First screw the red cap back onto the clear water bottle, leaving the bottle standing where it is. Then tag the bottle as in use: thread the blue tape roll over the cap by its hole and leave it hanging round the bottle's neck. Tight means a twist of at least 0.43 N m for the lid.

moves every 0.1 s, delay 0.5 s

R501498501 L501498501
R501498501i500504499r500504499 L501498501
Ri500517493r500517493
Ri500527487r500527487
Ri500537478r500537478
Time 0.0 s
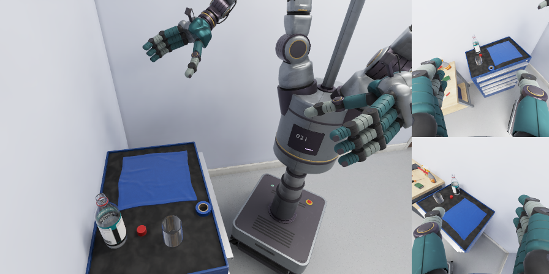C538 R464591499439550438424488564202t500381732i537616735m500616735r463616735e595469565 L585590384413549497507520598202t500620732i537383734m500383734r463383734e715474450

Ri500526483r500526483
Ri500519485r500519485
Ri500510492r500510492
hold
Rt500501500 Lt500499500i500501500m500501500r500501500
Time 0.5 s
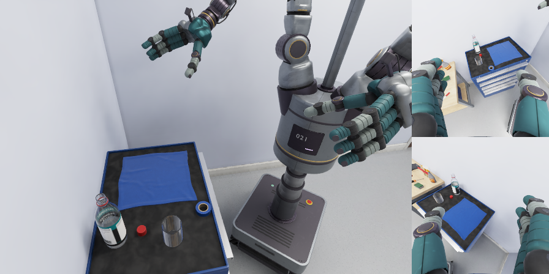C538 R464591499439550438424488564202t500381732i537644722m500616735r463644722e595469565 L585590384413549497508520598202t500620732i537383734m500383734r463383734e715474450

R495501498500501500500t500506500m500494500 L496502497t500494500i500506500m500506500r500506500
R485505492500503499500t500512500m500489500 L488508490501499501500t500488500i500512500m500512500r500512500
R472511485500505497500t500511500m500489500 L478514483502497501500t500489500i500512500m500512500r500512500
R464514480501506496500t500509499m500489499 L470519477502496501500t500491500i500511500m500511500r500511500
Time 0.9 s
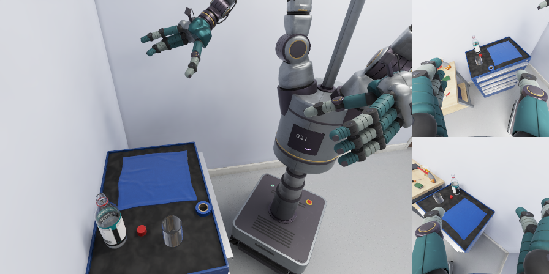C538 R464591499439550438424488564202t500380732i537665706m500616735r463665706e595469565 L585590384413549497507520598202t500620732i537383734m500383734r463383734e715474450

R459515479501507496500t500507499m500489499 L467521475502496501500t500493500i500511500m500511500r500511500
R458515479501508496500t500506500m500489500 L467521474502496502500t500494500i500511500m500511500r500511500
R461516477501508497500t500507500m500488500 L468520475502495502500t500494500i500511500m500511500r500511500
R466516474501508497500t500507500m500487500 L470519476502495502500t500493500i500511500m500511500r500511500
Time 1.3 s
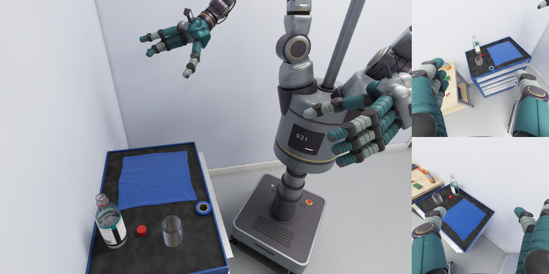C538 R460593498438551440426489566190t500389732i537664706m500607735r463664706e588470565 L582592381413548496507519598189t500611732i537393735m500393735r463393735e710475444

R475513476501508497500t500508500m500488500 L475515480501495501500t500492500i500511500m500511500r500511500
R486507485t500508500m500488500 L486509487t500491499i500511500m500511500r500511500
R497501493500503500500t500509500m500488500 L495503494t500491499i500511500m500511500r500511500
R501499498500502501500t500509500m500488500 L500499498499498501500t500490499i500512500m500512500r500512500
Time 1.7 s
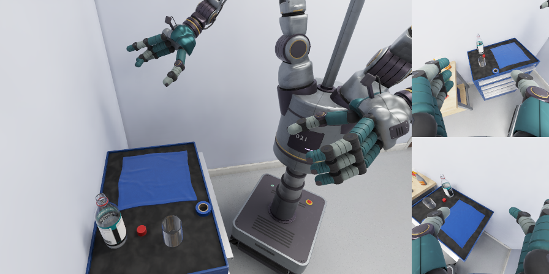C538 R442601489437556446432493573167t500398732i537664707m500594734r463664707e569473561 L568601371412547495503515599167t500602733i537407735m500407735r463407735e697481428

R501499496t500510499m500488500 L499499498t500490500i500512500m500512500r500512500
R498502494500501500500t500510499m500488500 L497502496500499501500t500489500i500505500m500505500r500505500
R497503493500501499500t500510500m500488500 L495503495t500489500i500505500m500505500r500505500
R498503493500502499500t500510500m500488500 L495502495501499501500t500489500
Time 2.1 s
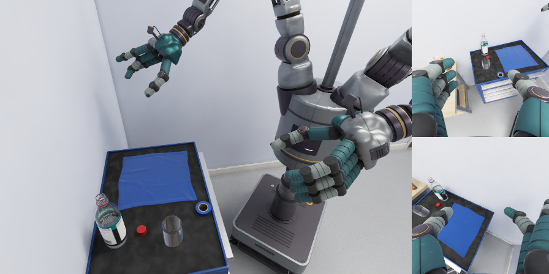C538 R432607480435560453438495578139t500408732i537664707m500576734r463664707e560476558 L558608363412547492499513599140t500591732i537422735m500422735r463422735e690484421

R499501495t500511500m500488500 L497501496t500489500
R500501496500502500500t500510500m500488500 L498501498500499500500t500497500i500503500m500503500r500503500
R500501495500501499500t500511500m500488500 L498501498500499500500t500499500i500501500m500501500r500501500
R499502494500501499500t500512500m500488500 L497501497t500499500
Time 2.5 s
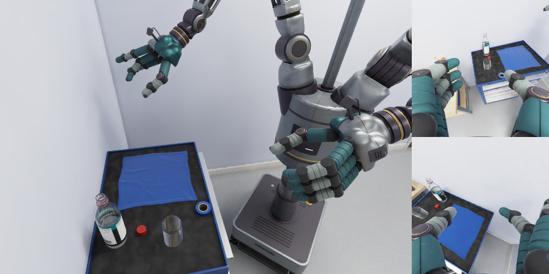C538 R432608478434560454439495579117t500418731i537664707m500563734r463664707e557477557 L557609362412546491497513599121t500581732i537432735m500432735r463432735e688486419

R498502494500501499500t500512500m500495500e493502489 L497502496t500491500i500504500m500504500r500504500
R499502494t500512500m500495500e494501486 L496502496500499500500t500497500i500499500m500499500r500499500
R500501494500501499500t500512500e495500485 L497501497t500498500i500499500m500499500r500499500
R501502495t500512500e495500483 L499500498500499501500
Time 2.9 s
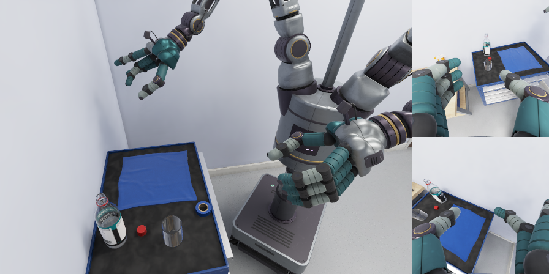C538 R430610475434561455441496581087t500431732i537664707m500547735r463664707e555478556 L554610360412546491496513599108t500572732i537435735m500435735r463435735e686487417

R501503495500502499500t500512500e496500482 L500500498
R501502495t500501500m500499500e497500482 L499501498
R501500495501502500500t500504499i500498502m500490498r500498502e499499482 L498500498
R501499496t500503500i500499500m500499500r500499500e499499483 L499500498
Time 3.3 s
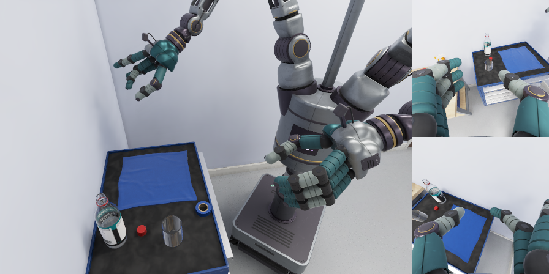C538 R429611473435561456442497581066t500445732i537664707m500539734r463664707e553478554 L552611358412546490495512599103t500567732i537436735m500436735r463436735e684488416

R501500496t500505500i500500499m500502500r500500499e498499485 L499500498
R501501497500501500500t500504500i500502498m500505501r500502498e497500485 L499500498500499500500
R502501496500502499500t500502500i500501499m500498500r500501499e498500485 L499500499
R502500495t500507498i500494505m500487496r500494505e499500486 L499500499
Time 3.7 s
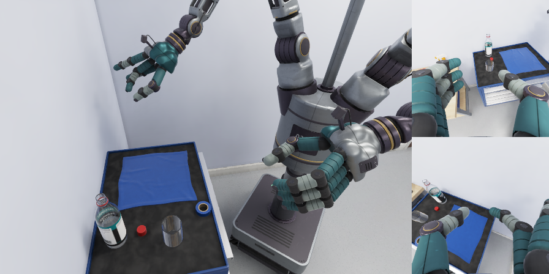C538 R429613471435562457443497582056t500453732i537664707m500538734r463664707e553478549 L551612358411545490495512599104t500567732i537435735m500435735r463435735e683489415

R501499496t500502500i500500501m500501500r500500501e498500486 L499500498
R501500496500501500500e498501485 L499501498
R501501496e498501485 L498500498501499501500
R502501496500501500500e498501485 L499501498
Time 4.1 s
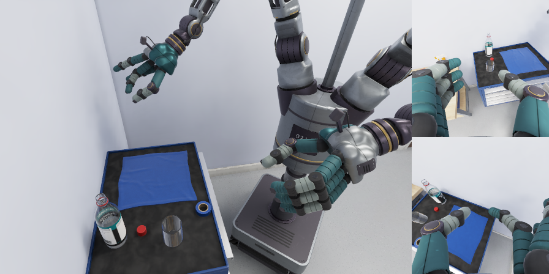C538 R429614469434563458445497583051t500458732i537664706m500537734r463664706e553477544 L549613357412545489494512599104t500567732i537435735m500435735r463435735e682489414

R502500497 L499500498
R502499496500501500500 L499500498
R502500496 L499500498
R502500496501501499500 L499500498
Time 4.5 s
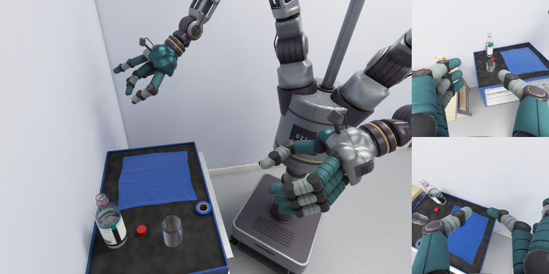C538 R429615468434563459446498584049t500460731i537664707m500536734r463664707e553477540 L548614356412545489494511599104t500567732i537435735m500435735r463435735e681490413

R502501496 L499501498
R502500495500501500500 L498501498
R503504491500502499500 L495503496501499500500
R506509481500504498500 L488506491501498501500
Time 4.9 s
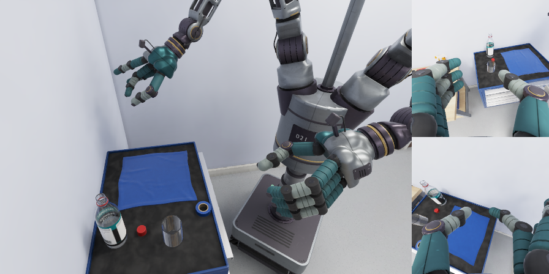C538 R429615466434563460447498585049t500460731i537664707m500537734r463664707e553477537 L547614355411545489493511599104t500567732i537435735m500435735r463435735e680491412

R507513472501505498500 L483510486501497501500
R509516465501506497500 L479514481502497501500
R510518460502508497500 L476515479502497501500
R513520458502509496500 L473516479502497501500
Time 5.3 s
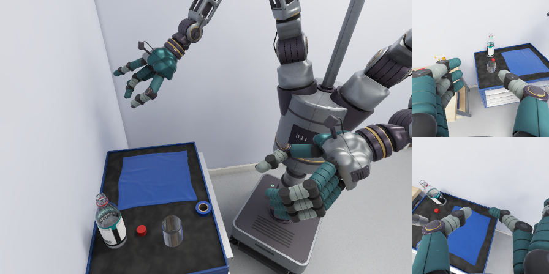C538 R429617464434565461448498585050t500460731i537664707m500537734r463664707e553477532 L545616353411545489493510599104t500567732i537435735m500435735r463435735e678492410

R515520455502508497500e526524414 L472516479501496501500
R514521458501508497500e524527423 L473516479501495502500
R514521458501507497500e522529432 L474515481501495502500
R513521459502507496500e518529442 L475515481501496501500
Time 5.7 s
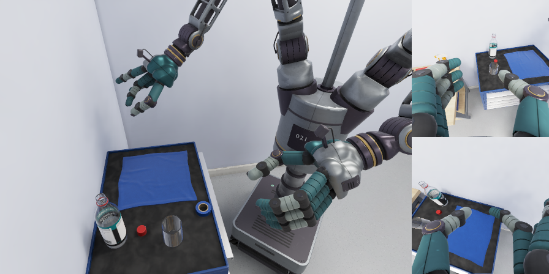C538 R431623453435568466454500589050t500460731i537664707m500537734r463664707e557480508 L538620347411545488490508599104t500567732i537435735m500435735r463435735e671499404

R513520459502507496500e513528453 L475514481501496501500
R512520460501508497500e506526462 L476514482501496501500
R512520460500507497500e499525470 L477515485501496501500
R512520461500507496500e492523477 L477514487501496501500
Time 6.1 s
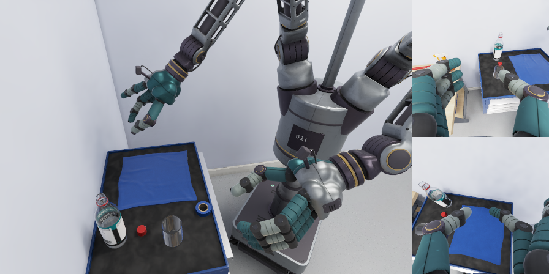C538 R436632436436572475465502594050t500460731i537664707m500537734r463664707e566489479 L526628339411544486487504599104t500567732i537435735m500435735r463435735e661508397

R512520462500506496500e486521483 L478514490501496501500
R512519462500506496500e480520488 L479513492500497501500
R511519462500506496500e476521491 L481513495
R511518462500506496500e475523491 L483512496
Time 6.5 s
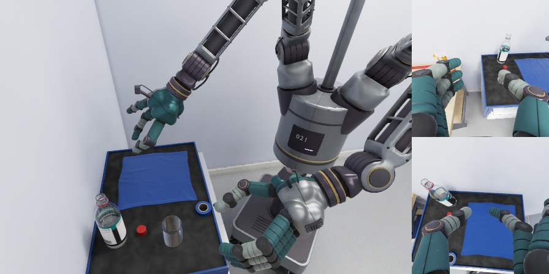C538 R441643418438577484476501597050t500460731i537664707m500537734r463664707e570498464 L515635330411543484483501599104t500567732i537435735m500435735r463435735e653517392

R511518463499505496500e474525490 L485511498
R510517464499505496500e476526489 L486510499
R510518465499505496500e477530487 L487510501
R510519466499505496500e476533487 L488509502
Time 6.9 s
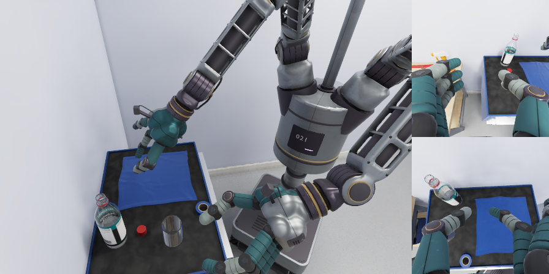C538 R445651404441580491486501599050t500460731i537664707m500537734r463664707e564506459 L507641326411543482480500598104t500567732i537435735m500435735r463435735e646525390

R508521469499505496500e476535487 L490508502
R505522473499504497500e475536489 L491506502
R502524479499503497500 L493505501
R499525485 L493506502500499500500
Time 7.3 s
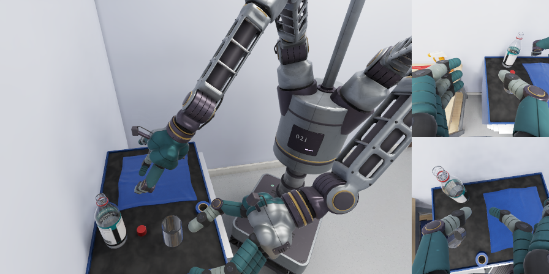C538 R450660387445584499497500600050t500460731i537664707m500537734r463664707e556516454 L499647325411542482480500598104t500567732i537435735m500435735r463435735e640531389

R497525489498500499500 L494504502
R497524493 L495503502
R496522497 L496503502
R495520500 L497502501
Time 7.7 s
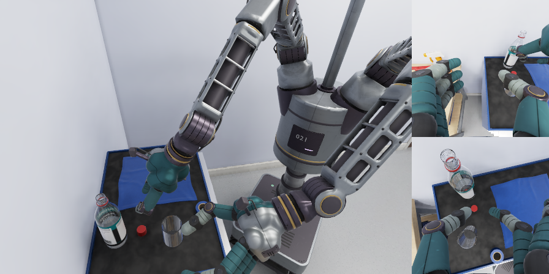C538 R452669376449586504505498600050t500460731i537664707m500537734r463664707e548529449 L495651325411543482480500598104t500567732i537435735m500435735r463435735e637535389

R495517501 L497501502
R497515501 L498501501
R497513501 L498501502
R497512501 L498500501
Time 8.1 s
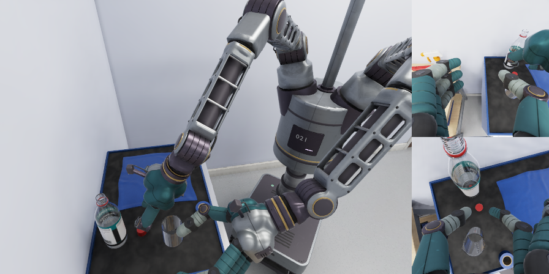C538 R451679372451587504506498600050t500460731i537664707m500537734r463664707e544539446 L492653325411542481479500598104t500567732i537435735m500435735r463435735e634537389

R497510501 L498500502
R498507501 L499500502
R499506501 L500500501
R500505502e501513494 L500499501
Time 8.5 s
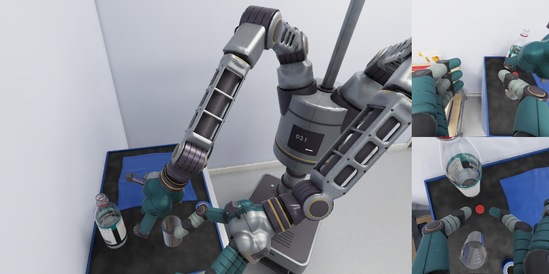C538 R448687372451587503505499600050t500460731i537664707m500537734r463664707e542544445 L491654325412542481479500598104t500567732i537435735m500435735r463435735e633539388

R500504501e501512495
R500501500e499511497
Re497509499
R501498501
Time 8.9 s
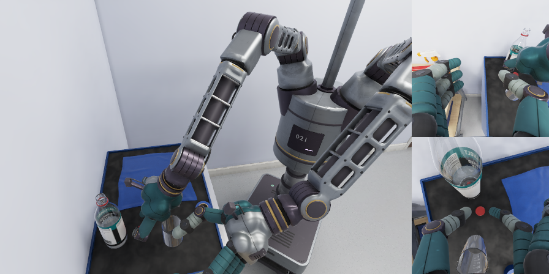C538 R447691372450587503505500600050t500460731i537664707m500537734r463664707e541547444 L490655325412542481479500598104t500567732i537435735m500435735r463435735e632539389

L501498501
hold
hold
hold
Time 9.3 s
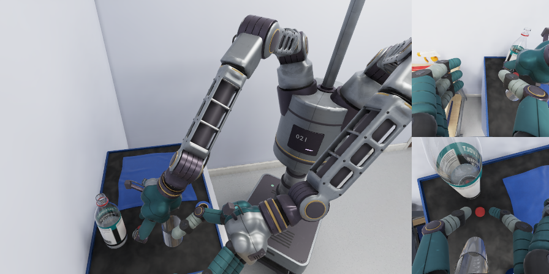C538 R446693372450587503505500600050t500460731i537664707m500537734r463664707e542549443 L490655325412542481479500598104t500567732i537435735m500435735r463435735e632540389

R502497501 L502497502
R503496502 L503496502
L502496502
hold
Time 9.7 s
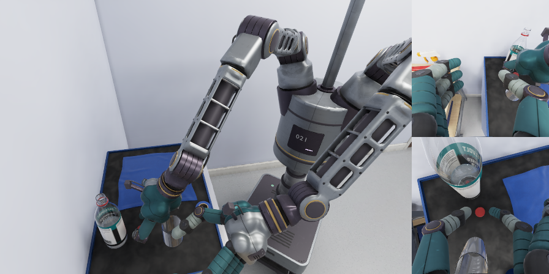C538 R446693372450587503505500600050t500460731i537664707m500537734r463664707e542549443 L489655325412542481479500598104t500567732i537435735m500435735r463435735e632540389

R501498501 L501498502
hold
hold
R501499501
R501501500
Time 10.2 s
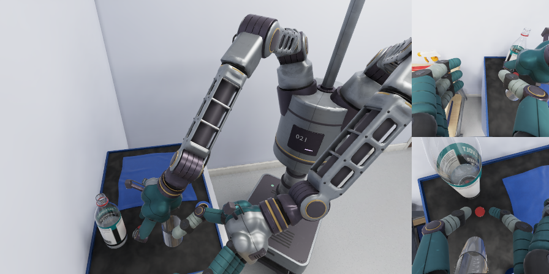C538 R447693373450587503505500600050t500460731i537664707m500537734r463664707e542548443 L490655325411542481479500598104t500567732i537435735m500435735r463435735e632539389

R501503500
R501504500
R501504501
R501503501
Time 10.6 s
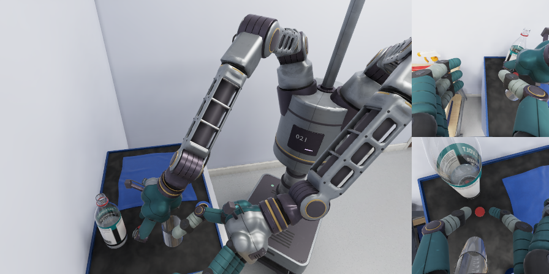C538 R446693373450587503505500600050t500460731i537664707m500537734r463664707e542548443 L490655326412542481479500598104t500567732i537435735m500435735r463435735e632539389

R501503501
R501503501
R501504501
R501504501
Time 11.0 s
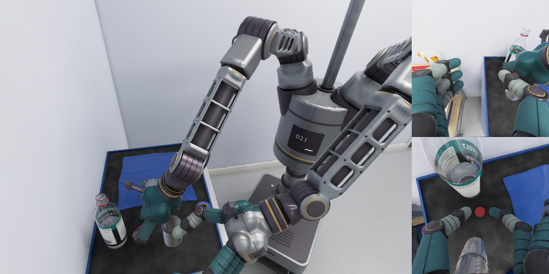C538 R446695372450587503505500600050t500460731i537664707m500537734r463664707e542550443 L490655326412542481479500598104t500567732i537435735m500435735r463435735e632539389

R501504501
R501504501
R501503501
R501503501
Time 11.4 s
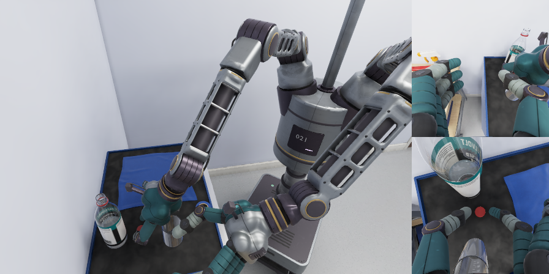C538 R446697372450587503505500600050t500460731i537664707m500537734r463664707e541551442 L490655326412542481479500598104t500567732i537435735m500435735r463435735e632539389

R501503501
R501504501
R502504501
R501498501
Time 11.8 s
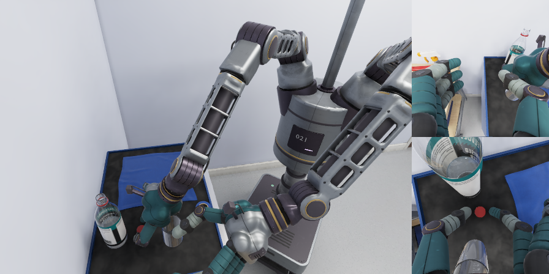C538 R446700372450587503505500600050t500460731i537664707m500537734r463664707e541553442 L490655326412542481479500598104t500567732i537435735m500435735r463435735e632539389

Rt500499501
R501498501
hold
hold
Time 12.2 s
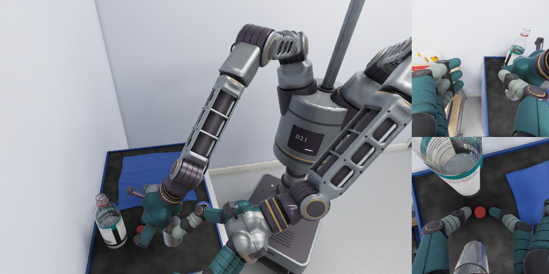C538 R446701372450587502505500600049t500460731i537664707m500537734r463664707e541554441 L490655326411542481479500598104t500567732i537435735m500435735r463435735e632539389

hold
Rt500503500m500498500
Rt500509500m500493500
R502498501t500512500m500489501
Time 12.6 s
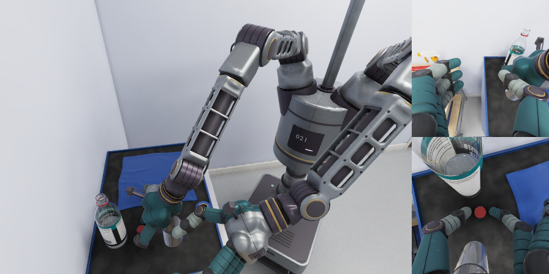C538 R446701372450587502505500600050t500460732i537664707m500537734r463664707e541554442 L490655326412542481479500598104t500567732i537435735m500435735r463435735e632539389

Rt500507500m500494501
Rt500506498i500497502m500492498r500497502
Rt500513496i500491508m500481493r500491508
R501497501t500515495i500490508m500478492r500490508
R501489501t500510497i500490508m500487495r500490508
R501479501t500508498i500490508m500488496r500490508
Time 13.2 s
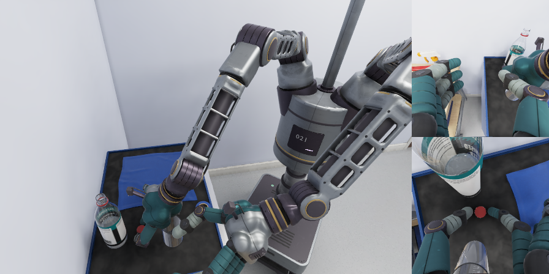C538 R446701372450587502505500600034t500468732i537664707m500530735r463664707e541554442 L490655326412542481479500598104t500567732i537435735m500435735r463435735e632539389

R501467500t500510497i500489507m500485495r500489507
R501459501500500500500t500509497i500489507m500486495r500489507 L500498503
R501452503500497500500t500510497i500489507m500485495r500489507e500473512 L493501510
R501447505501492500500t500512496i500489506m500482494r500489506e500465517 L483505520
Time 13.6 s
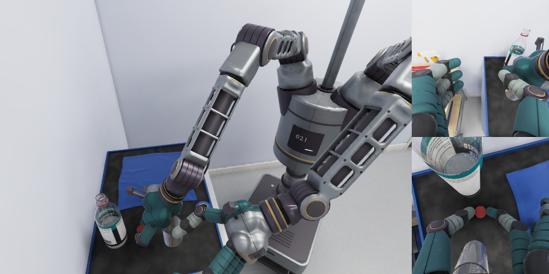C538 R446701373450587503505500600029t500470731i537655714m500527734r463655714e541553442 L490655326412542481479500598104t500567732i537435735m500435735r463435735e632539389

R501443506501487500500t500514495i500489506m500478492r500489506e497459524 L474509529
R500441508501484500500t500516494i500492504m500475491r500492504e493457532 L469510533
R500442509501483499500t500518493i500492504m500472489r500492504e490459537 L467511535
R501443509501483499500t500520493m500470488 L468512535
